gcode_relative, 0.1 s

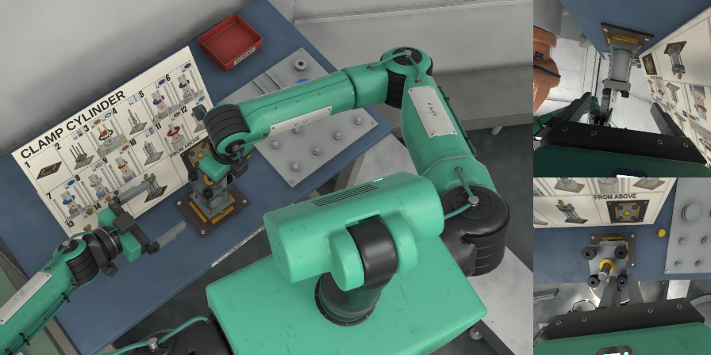R 461 -15 150, 1 1 -100, 35 -94 -1, 20. L 464 135 138, 26 -94 -21, 96 26 0, 110. Base. Camera -90 230 1436, 36 -22 -91, -46 -89 4

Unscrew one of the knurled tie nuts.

T1 G91 G1 X0.3 Y0.0 Z0.1 A0.1 B-0.3 C11.8 S11.7
